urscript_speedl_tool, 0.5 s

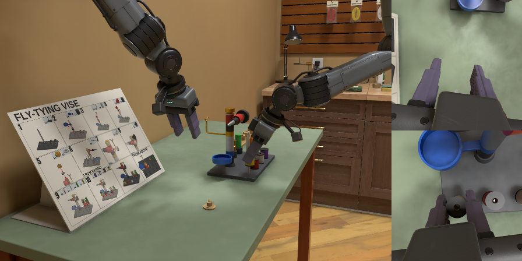R 150 357 1088, -44 88 16, 35 0 94, 27. L -29 246 978, 23 91 35, 83 0 -55, 44. Base. Camera 424, -1 24 97, 100 3 0

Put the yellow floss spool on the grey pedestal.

speedl(in_tool([-0.003, -0.001, 0.009, 0.00, 0.00, 0.00]), a=5) # right
rq_move(195) # right
speedl(in_tool([0.000, 0.000, 0.000, 0.00, 0.00, 0.00]), a=5) # left
rq_move(136) # left
set_base([0.000, 0.000, 0.000])
